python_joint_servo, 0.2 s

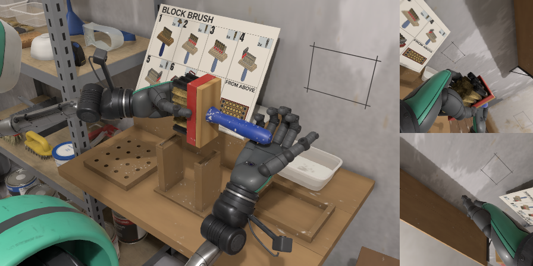R joints 6 -8 2 119 161 -22 13, 495 -228 366, 9 0 100, 100 -1 -9, 0, tips 64 96 79, 23 80 105, 5 84 111, -13 78 106, -32 69 91. L joints 55 43 -50 121 40 -23 115, 499 -58 328, 0 -100 0, -100 0 0, 55, tips 15 -11 124, 21 -81 126, 4 -81 125, -12 -81 121, -28 -77 109. Torso joints 234. Base. Camera -33 -493 692, 66 54 -53, 63 -78 -1
right.servo_j([0.103, -0.138, 0.037, 2.078, 2.817, -0.384, 0.235])
right.gripper.move(0.000)
right.move_thumb(0.064, 0.096, 0.079)
right.move_index(0.023, 0.080, 0.105)
right.move_middle(0.005, 0.084, 0.111)
right.move_ring(-0.013, 0.078, 0.106)
right.move_little(-0.032, 0.069, 0.091)
left.servo_j([0.956, 0.745, -0.876, 2.117, 0.695, -0.404, 2.002])
left.gripper.move(0.055)
left.move_thumb(0.015, -0.011, 0.124)
left.move_index(0.021, -0.081, 0.126)
left.move_middle(0.004, -0.081, 0.125)
left.move_ring(-0.012, -0.081, 0.121)
left.move_little(-0.028, -0.077, 0.109)
torso.move(0.234)
base.move(0.000, 0.000, 0.000)

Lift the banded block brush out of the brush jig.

right.servo_j([0.102, -0.137, 0.036, 2.078, 2.816, -0.384, 0.235])
right.move_thumb(0.065, 0.096, 0.080)
left.servo_j([0.934, 0.643, -0.872, 2.090, 0.615, -0.456, 2.011])
left.gripper.move(0.040)
left.move_thumb(0.017, -0.030, 0.122)
left.move_index(0.020, -0.072, 0.125)
left.move_middle(0.004, -0.075, 0.124)
left.move_ring(-0.012, -0.078, 0.122)
